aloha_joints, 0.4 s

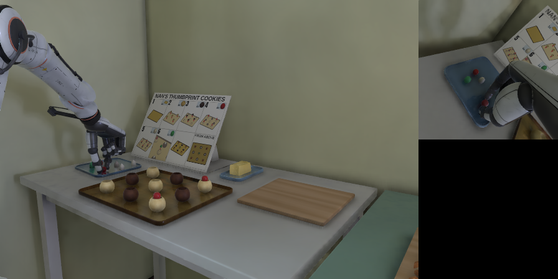R joints -36 24 90 -30 37 23, 645 394 27, 0 0 -100, 95 30 0, 8, tips 21 45 177, 22 88 178, 9 62 106, -14 57 94, -31 56 85. Torso joints 320. Base. Camera -85 -568 343, 81 56 -19, 57 -82 -1
[-0.622, 0.413, 1.572, -0.524, 0.651, 0.400, 0.06, 0.021, 0.045, 0.177, 0.022, 0.088, 0.178, 0.009, 0.062, 0.106, -0.014, 0.057, 0.094, -0.031, 0.056, 0.085, 0.320, 0.000, 0.000, 0.000]

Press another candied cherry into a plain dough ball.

[-0.622, 0.415, 1.573, -0.525, 0.648, 0.403, 0.01, 0.021, 0.050, 0.177, 0.022, 0.084, 0.178, 0.009, 0.062, 0.106, -0.014, 0.058, 0.094, -0.030, 0.056, 0.084, 0.320, 0.000, 0.000, 0.000]
